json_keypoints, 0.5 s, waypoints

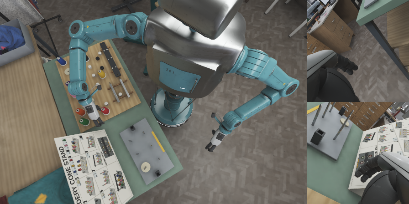R 451 -333 105, 0 1 -100, 76 65 0, 70, tips 16 4 124, 22 89 126, 4 89 125. L 294 324 -14, 0 0 -100, -100 0 0, 96, tips 15 12 123, 21 -106 124, 4 -106 125. Base. Camera 477 44 928, -27 -15 -95, -41 91 -3
{"right": {"points": [450.5, -333.7, 225.0, 416.3, -362.2, 104.8, 484.7, -303.7, 105.2], "thumb": [15.7, 4.0, 124.4], "index": [21.6, 88.9, 125.5], "middle": [3.7, 89.3, 125.4]}, "left": {"points": [294.3, 324.6, 105.8, 236.3, 324.5, -14.3, 352.3, 324.5, -14.2], "thumb": [15.2, 11.9, 123.1], "index": [21.2, -105.6, 124.3], "middle": [4.1, -106.2, 125.3]}, "base": [0.0, 0.0, 0.000]}

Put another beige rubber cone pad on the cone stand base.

{"right": {"points": [385.1, -489.4, 195.3, 355.2, -522.8, 75.2, 414.6, -455.3, 75.3], "thumb": [15.6, 4.3, 124.4], "index": [21.5, 89.1, 125.5], "middle": [3.7, 89.4, 125.4]}, "left": {"points": [294.4, 324.5, 105.7, 236.4, 324.5, -14.3, 352.4, 324.5, -14.3]}, "base": [0.0, 0.2, 0.000]}
